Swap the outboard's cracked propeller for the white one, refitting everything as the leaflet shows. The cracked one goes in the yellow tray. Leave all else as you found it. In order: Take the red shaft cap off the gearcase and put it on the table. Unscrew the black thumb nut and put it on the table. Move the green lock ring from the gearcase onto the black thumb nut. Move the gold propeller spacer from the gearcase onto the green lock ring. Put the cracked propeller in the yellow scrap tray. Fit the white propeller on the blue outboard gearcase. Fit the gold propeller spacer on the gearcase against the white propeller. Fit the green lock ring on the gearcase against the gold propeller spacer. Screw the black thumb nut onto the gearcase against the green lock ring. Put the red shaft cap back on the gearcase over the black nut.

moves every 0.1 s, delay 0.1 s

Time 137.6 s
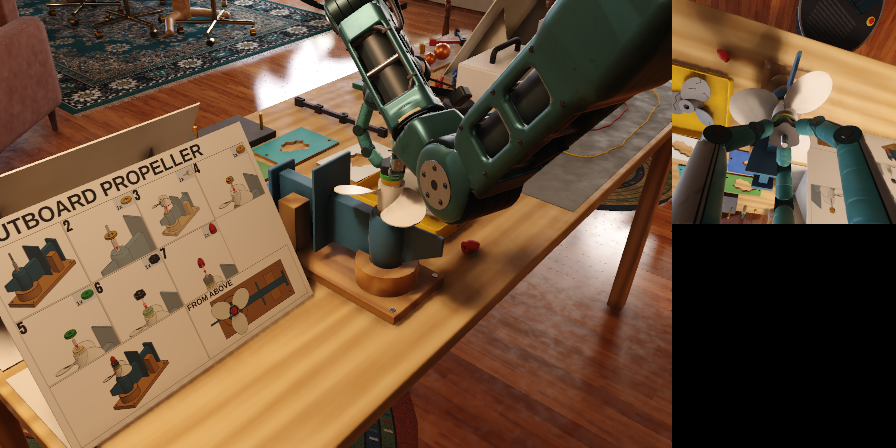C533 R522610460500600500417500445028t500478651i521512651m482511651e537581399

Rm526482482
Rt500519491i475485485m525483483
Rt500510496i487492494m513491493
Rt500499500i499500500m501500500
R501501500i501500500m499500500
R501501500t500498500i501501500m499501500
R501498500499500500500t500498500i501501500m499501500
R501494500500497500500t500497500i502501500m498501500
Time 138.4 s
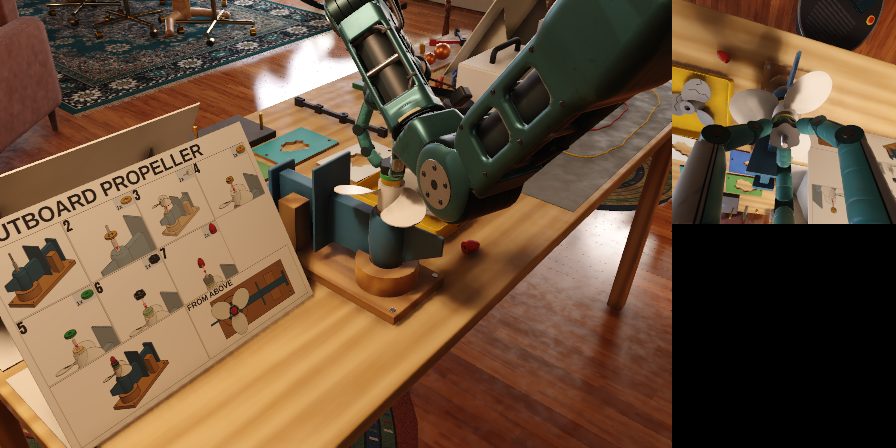C533 R522610460500600500416500446033t500476651i522513651m479512652e537581399

R500488501500494500500t500492501i507504501m491505500
R500483500500491500500t500492501i507504501m490506500
R501482500500492500500m493504500
R503486502t500497501
R510494509
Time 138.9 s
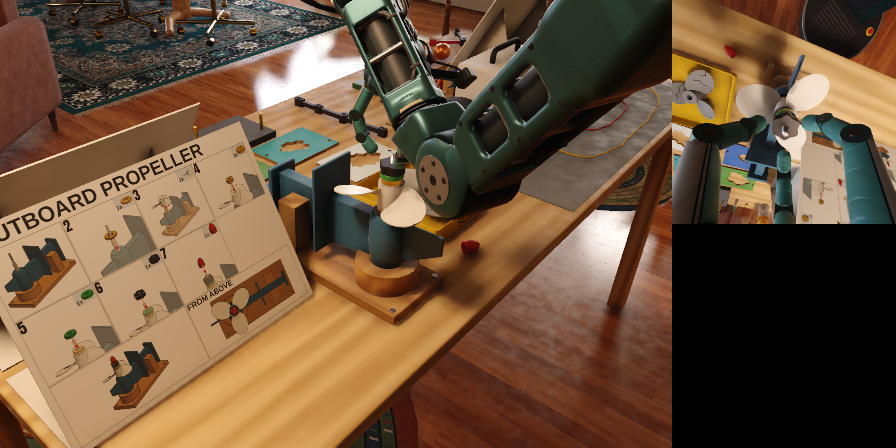C533 R523604460500600500422500437051t500467652i529517652m470517652e536580400

R520503518t500499500
R531512524500502500500t500499500
R541518526500505500500m500500501
R546522526500507500500
R546526525500508500500
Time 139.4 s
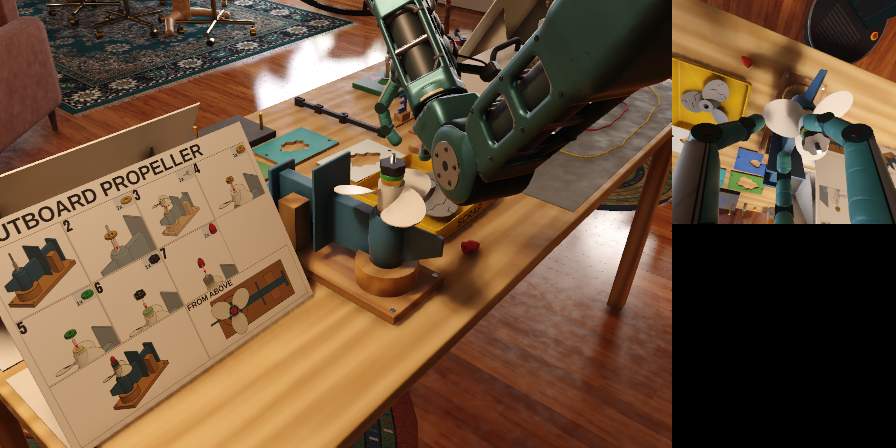C533 R535606470500600499421500439053t500465652i530517652m470518652e542579405

R541531523501508500500
R536536520501507500500m501499500
R531542518501506499500t500505500i496498500m505497500
R527545517501505499500
R520543513501504500500t500505500i496498500
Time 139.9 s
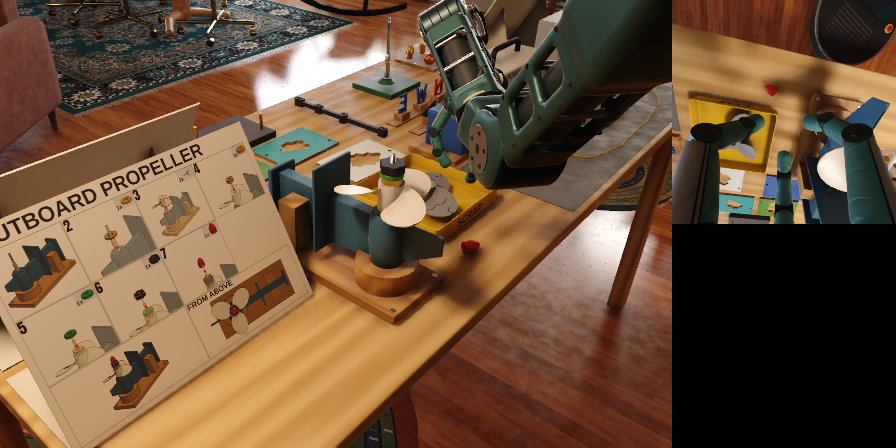C533 R556624482500600499413499450051t500466652i529517652m471517653e551577409

R512538507501503500500t500504499i495497499m506497498
R505530503t500509497i489493496m512493495
R501521501t500500501i500500501m499500500
R499512500t500498501i503502501
R499505500
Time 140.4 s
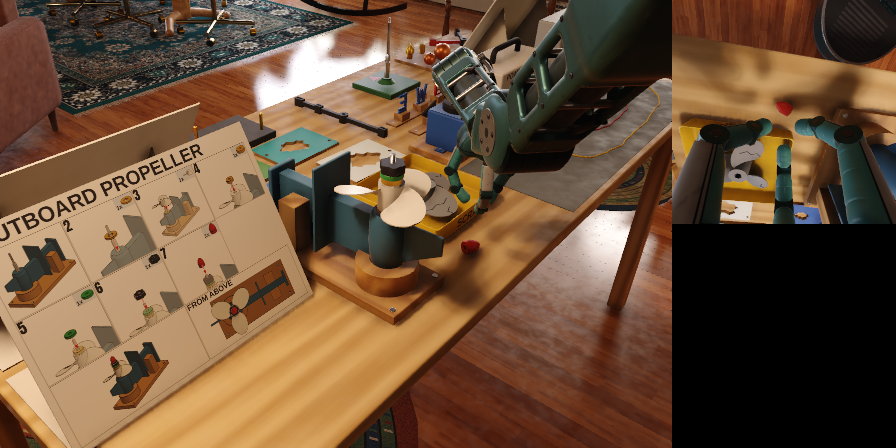C533 R562642485500600499411499454030t500475651i520511650m481511650e554575413

hold
R500500500
hold
R500503500
R500510500e500510499
R500518500e500520499
